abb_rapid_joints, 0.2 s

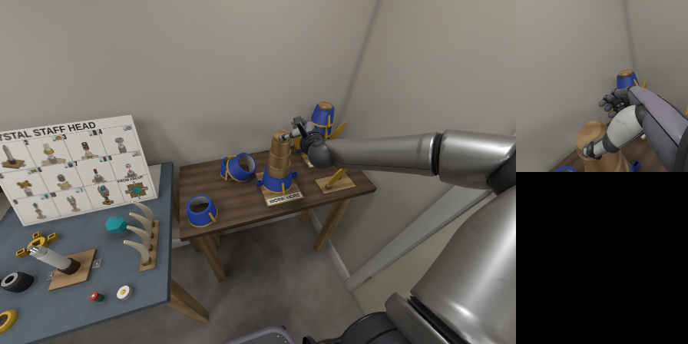R joints 151 51 14 114 15 39 11, 611 -253 283, 79 47 -40, 53 -84 5, 61, tips 3 -1 103, 17 71 104, 2 73 103, -12 69 103. Torso joints 715. Base. Head -15 46. Camera 129 -23 629, 67 -18 -72, -26 -97 0
MoveAbsJ [150.9,50.7,14.4,114.0,15.0,38.9,10.5], vmax, fine, tool0;
g_MoveTo 60.5;
Set_thumb [2.5,-1.3,102.8];
Set_index [16.9,70.6,103.7];
Set_middle [1.7,72.9,102.6];
Set_ring [-11.8,69.3,102.7];
Set_torso [714.6];
Set_base [0.0,0.0,0.0];
Set_head [-15.0,46.0];

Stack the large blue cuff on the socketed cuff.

MoveAbsJ [146.4,52.4,16.0,114.1,10.5,41.0,12.7], vmax, fine, tool0;
g_MoveTo 60.4;
Set_thumb [2.9,-1.0,102.4];
Set_index [17.0,71.3,103.8];
Set_middle [1.9,73.6,102.7];
Set_ring [-11.8,69.1,102.6];
